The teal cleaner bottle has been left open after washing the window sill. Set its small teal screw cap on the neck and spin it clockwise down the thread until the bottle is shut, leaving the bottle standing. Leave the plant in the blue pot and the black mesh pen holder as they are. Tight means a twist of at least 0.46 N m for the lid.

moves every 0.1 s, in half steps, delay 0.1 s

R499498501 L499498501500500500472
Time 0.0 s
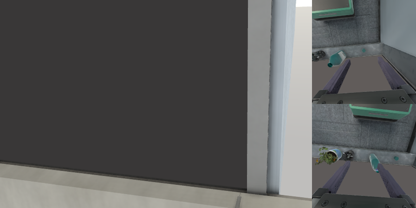C523 R464666693500600500595500468080e427631753 L544657665500600500595500468080e594626712

R503502497493498501500 L496510498500490500500e499498499
R507508490482494501500e484494512 L486528494500474500500e501492499
R510516482472488502500e477496522 L479548490500460500500e497492497
R513518476465486503500e478508526 L475560485500448500500e489506494
R516520473462484503500 L473568484499442501500
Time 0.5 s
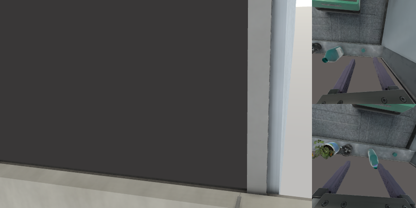C523 R466669689499598482597497475080e423631756 L540667662500600501600500494052e592626711

R516518473462484503500 L475570482497440500500
R516516473459484503500 L479570481497440500500
R518516475459484503500e491538537 L482568481499440501500
R518516475459484503500e492536538 L486570480499442501500
R518516475459484503500 L491570476500442500500
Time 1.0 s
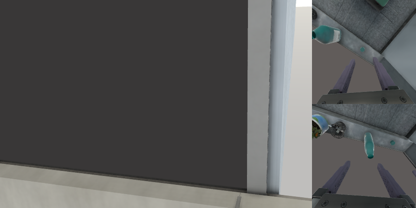C523 R470674682501585448599494491080e420639765 L535685657500600500588500547052e586633710

R519516476459484503500 L495570474500440500500
R519516476459484503500 L498570474497440500500
R518514475459484503500 L501570475497440500500
R518512475459484503500 L503570472497440500500
R517512481465486503500 L506560475497448500500
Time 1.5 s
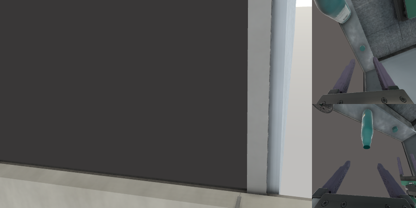C523 R476678675508561421600497508080e419646774 L535704650500600501550499586052e578639710

R513510488472488502500 L505546482497460500500
R507504493482492501500 L503528489499476501500
R502500496 L500510494499490501500
hold
hold
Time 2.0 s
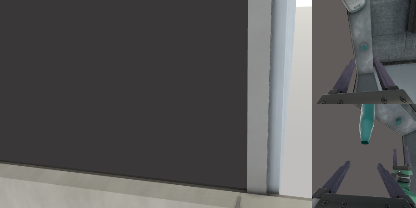C523 R478679673512550414599500514080e420650778 L535711647500600500532500595052e574642710

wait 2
L500498503
R500498503
hold
L501496501
hold
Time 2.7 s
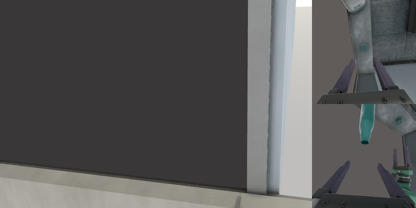C523 R477679673512550414599500514080e420649778 L535711647500600500532500595052e574642710

hold
L500500500
R500506500e497506497 L500508500e497512500
R500520500e497520497 L499520501e497526500
R499534501e499536499 L500534503e499538501
R499544501e501544501 L500544500e497544500
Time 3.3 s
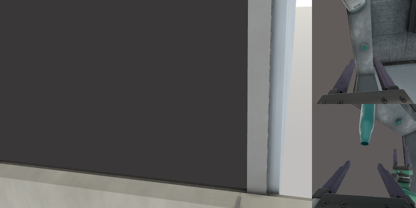C523 R477683673512550414599500514080e420653777 L535714647500600500532500595052e574646710

R500554500e503550500 L500554500e494548500
R501552501e503550500 L499552501e496548501
R501544501e501546499 L500544503e499546501
R500542500e500544500 L501542501e499544501
R500542500e501542499 L500542500e497544500
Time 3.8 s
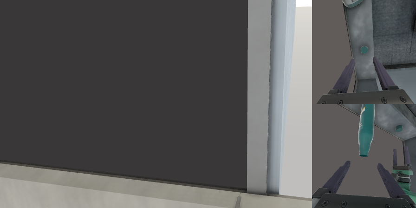C523 R477696673512550414599500514080e420666778 L535728647500600500532500595052e573659710

R501542501e500542500 L499542501e497544500
R500538503e500542500 L500538500e499542499
R499540501e500542500 L501540501e500542500
R500540500e501542499 L500540500e500542500
R500534500e500540497 L500534500e500542500
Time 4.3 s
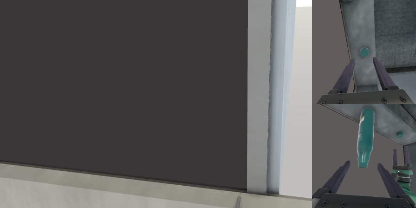C523 R477708673512550414599500514080e420678778 L535739647500600500533500595052e573670710

R500522500e497532497 L500522500e501534499
hold
hold
hold
hold
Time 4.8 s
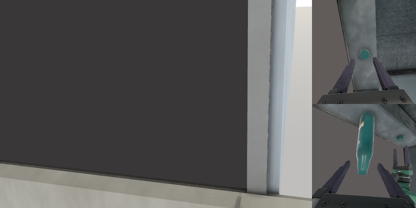C523 R477711673512550414599500514080e420681777 L535743647500600500532500595052e574674710

hold
R505514479500504500500 L501520504
R507528458500508500500 L501544504
R507534446500510500500 L501556504
R504532449500510500500 L500550503
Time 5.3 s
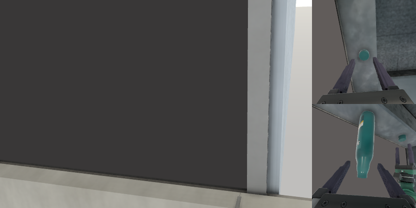C523 R478716667509550414599500511080e425685772 L536750647500600501532499595052e572677711

R502526456500508500500 L501542501
R501520466 L501534501
R502514476 L500522500
R500508486 L500512500
R500502494 L500504500
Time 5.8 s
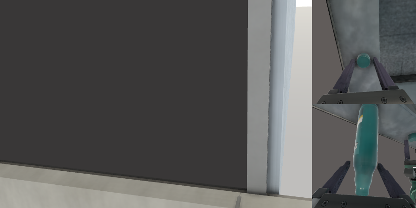C523 R479722657505550414600500506080e432688767 L536759648500600500532500595052e567679712

R499500499
hold
R500498500500502500460 L500498500500500500460
R500498500500502500460 L500498500500500500460
R500498500500500500460 L499498501500500500460
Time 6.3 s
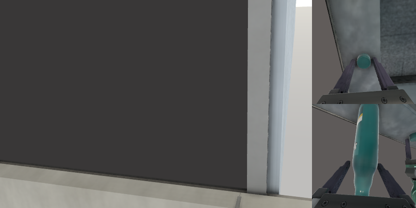C523 R479722656504550414600500505071e432688766 L536760647500600500533500595038e567679712

R501498501500500500460 L501498501500500500490
R500498503500500500490 L501498501500500500490
R500498503499500499490 L501498501499500499490
R501498501499500499490
hold
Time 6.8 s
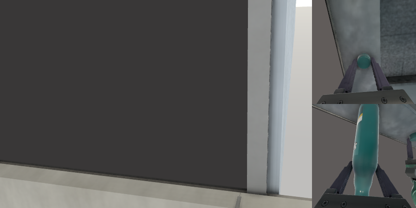C523 R479722657505550414600500505061e432688767 L536760648501600500533500595038e567679712

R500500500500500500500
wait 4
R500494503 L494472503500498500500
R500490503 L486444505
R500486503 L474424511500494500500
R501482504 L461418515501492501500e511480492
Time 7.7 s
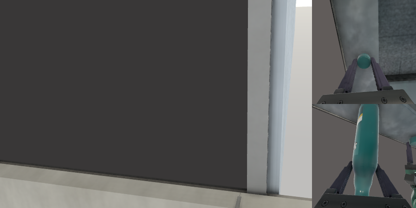C523 R479722657504551414600500505061e432688766 L533750649500600500531500595038e571678711

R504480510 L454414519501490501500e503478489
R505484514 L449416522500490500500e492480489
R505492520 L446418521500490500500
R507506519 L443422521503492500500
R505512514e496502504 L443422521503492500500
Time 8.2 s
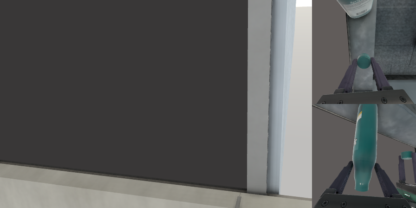C523 R480719660504549413600501505063e431688768 L519729654500600500522500598038e570673709

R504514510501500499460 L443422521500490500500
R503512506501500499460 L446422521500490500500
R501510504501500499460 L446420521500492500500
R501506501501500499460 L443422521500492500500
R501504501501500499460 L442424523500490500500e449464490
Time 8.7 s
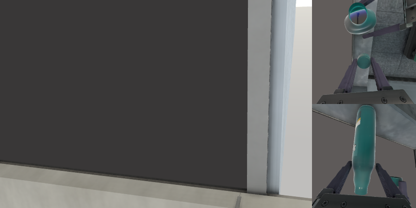C523 R480722661504550413600500505071e431688769 L504708659500600499514501599038e559667706

R501500501500498500460 L436430525501490499500e445458495
R500502500500498500490 L433440525500492500500
R500502500500500500490 L439462523500494500500
R500502500500500500490 L453482517500494503500
L474494511
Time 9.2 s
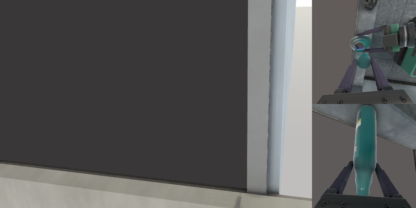C523 R481722661505549413600500506061e431688769 L488696665500600500507500600038e546659706

hold
L499498501500500500500
hold
hold
R497502500 L497500491500506500500
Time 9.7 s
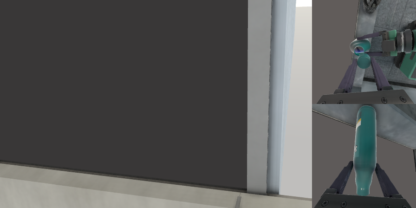C523 R481722661505549413600500506061e430688769 L487695665500600500506500600038e545658706

R493500501 L495500483500514500500
R490500501 L492498480500516500500
R489500500501500501515 L492498480499516501500
R492500500501502504511 L496498487
hold
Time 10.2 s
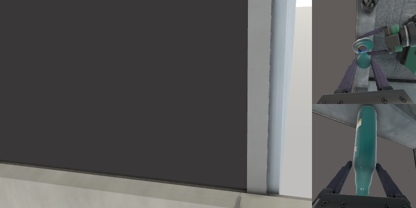C523 R479722661505550413600499506076e429688770 L485695661500600500518500598038e541655707

R500498500500500503500
R500498500
hold
hold
R502498493
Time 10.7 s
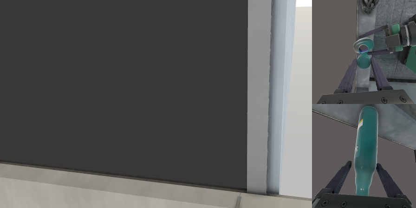C523 R479722661505550413600500506072e430688770 L485695661500600500518500598038e541655706

R502498484
R500498483
R500496486
hold
R501498499
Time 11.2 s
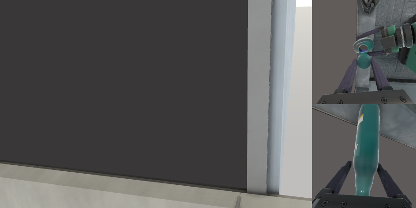C523 R479722658505550413600500506072e431688767 L485695661500600500518500598038e541655706

hold
R500500500500500500460
R500498500500500500460
R500498500500500500460
hold
R499500501500500500490
R499500501500500500490
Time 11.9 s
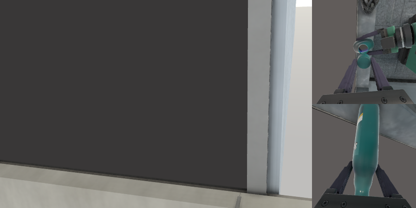C523 R479722658505550413600500506061e431688767 L485695661500600500518500598038e541655707

R500500500500500500490
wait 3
L489502503
L476504507
L470506506499500499500
L474506505
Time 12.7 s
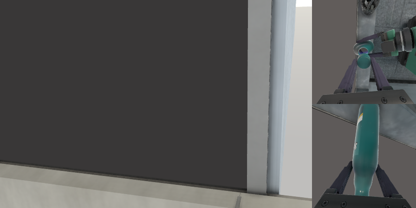C523 R479722658505550413600500506061e431688767 L481696662500600500518500598038e537654708

L483502502
hold
hold
L501500501
hold
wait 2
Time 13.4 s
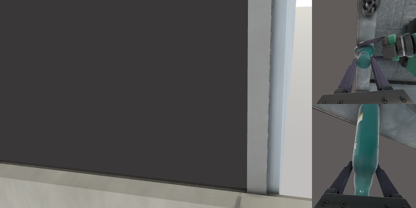C523 R479722658505550413600500506061e431688767 L479697662500600500518500598038e534653709

L501500501
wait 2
L501498501
hold
L501500501
L501504501
L501506501
L501506501
L500506500
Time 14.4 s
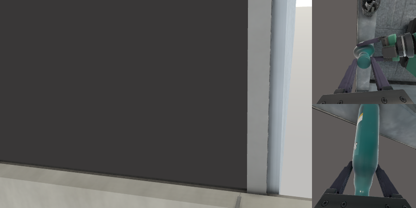C523 R479722658505550413600500506061e431688767 L479698662500600500518500598038e535654709

L500508500
L501510501
L501510501
L501510501
L500508500
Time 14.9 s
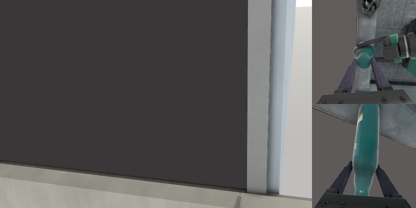C523 R479722658505550413600500506061e431688767 L479701662500600500518500598038e535655709

L500506500
L501506501
L501504501
hold
hold
